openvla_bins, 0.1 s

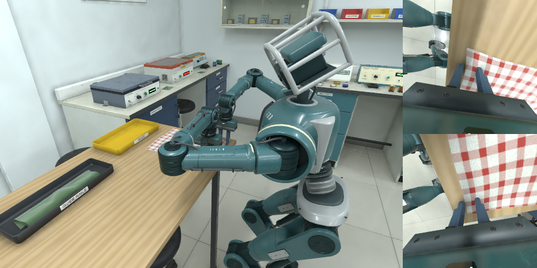R 112 35 1158, 0 89 46, -90 -21 39, 25. L 30 108 1018, 1 88 47, -90 -19 39, 29. Base. Camera 578, 0 -89 -46

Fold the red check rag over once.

127 128 128 128 128 128 40 128 128 128 128 128 128 41 128 128 128
